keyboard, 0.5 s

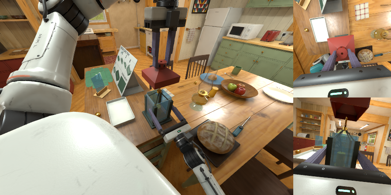R 75 390 360, -43 -17 89, 90 0 44, 112. L 60 156 393, 0 100 0, 90 0 45, 46. Base. Head 45 41. Camera 500, 0 66 75, 100 0 0

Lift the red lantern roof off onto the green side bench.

R> x7 L> a19 r2 w34 x10
